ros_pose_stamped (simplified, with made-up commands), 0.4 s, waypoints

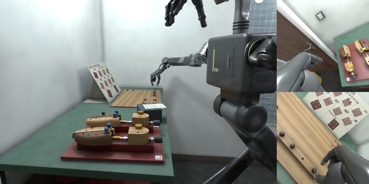R 187 -790 75, 0 1 -100, 100 0 0, 13, tips 15 27 125, 15 67 125, 7 44 74, -10 40 66, -21 39 60. L 356 223 446, 0 0 -100, -100 -10 0, 96, tips 15 12 123, 21 -106 124, 4 -106 125, -13 -107 122, -28 -104 102. Base. Camera 589 769 361, -15 -96 -22, -99 16 0
right_pose: {position: {x: 0.1869, y: -0.7899, z: 0.0753}, orientation: {x: -0.706, y: -0.709, z: -0.003, w: 0.001}}
right_gripper: {position: 0.0135}
right_thumb: {thumb_x: 0.0148, thumb_y: 0.0267, thumb_z: 0.1247}
right_index: {index_x: 0.0150, index_y: 0.0668, index_z: 0.1252}
right_middle: {middle_x: 0.0065, middle_y: 0.0435, middle_z: 0.0740}
right_ring: {ring_x: -0.0099, ring_y: 0.0404, ring_z: 0.0657}
right_little: {little_x: -0.0215, little_y: 0.0392, little_z: 0.0595}
left_pose: {position: {x: 0.3557, y: 0.2227, z: 0.4459}, orientation: {x: 0.741, y: -0.671, z: 0.000, w: 0.001}}
left_gripper: {position: 0.0960}
left_thumb: {thumb_x: 0.0151, thumb_y: 0.0120, thumb_z: 0.1231}
left_index: {index_x: 0.0211, index_y: -0.1057, index_z: 0.1242}
left_middle: {middle_x: 0.0040, middle_y: -0.1062, middle_z: 0.1253}
left_ring: {ring_x: -0.0125, ring_y: -0.1069, ring_z: 0.1215}
left_little: {little_x: -0.0281, little_y: -0.1044, little_z: 0.1022}
base: {forward: 0.0000, left: 0.0000, turn_left: 0.000}

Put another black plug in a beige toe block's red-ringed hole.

right_pose: {position: {x: 0.1905, y: -0.7879, z: 0.0386}, orientation: {x: -0.706, y: -0.708, z: 0.000, w: 0.004}}
right_gripper: {position: 0.0132}
right_thumb: {thumb_x: 0.0147, thumb_y: 0.0269, thumb_z: 0.1247}
right_index: {index_x: 0.0145, index_y: 0.0666, index_z: 0.1257}
right_middle: {middle_x: 0.0065, middle_y: 0.0437, middle_z: 0.0737}
right_ring: {ring_x: -0.0099, ring_y: 0.0406, ring_z: 0.0657}
right_little: {little_x: -0.0213, little_y: 0.0392, little_z: 0.0595}
left_pose: {position: {x: 0.3556, y: 0.2226, z: 0.4460}, orientation: {x: 0.741, y: -0.671, z: 0.000, w: 0.001}}
